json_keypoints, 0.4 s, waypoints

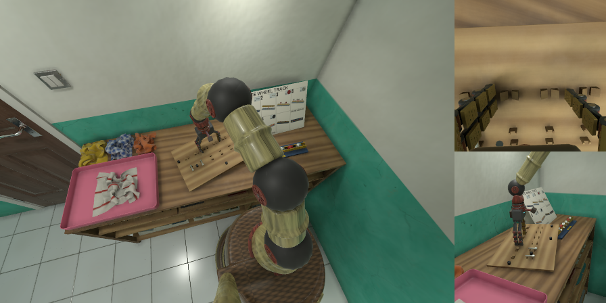R 634 131 53, 0 -12 -99, 27 -96 11, 109. Base. Camera 46 177 931, 50 -13 -85, -25 -97 0
{"arm": {"points": [634.0, 145.2, 171.8, 616.3, 192.7, 45.2, 651.3, 69.1, 60.0]}, "base": [0.0, 0.0, 0.000]}

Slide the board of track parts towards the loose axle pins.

{"arm": {"points": [633.9, 145.4, 171.0, 620.0, 179.0, 46.1, 647.2, 83.1, 57.6]}, "base": [0.0, -0.1, 0.000]}
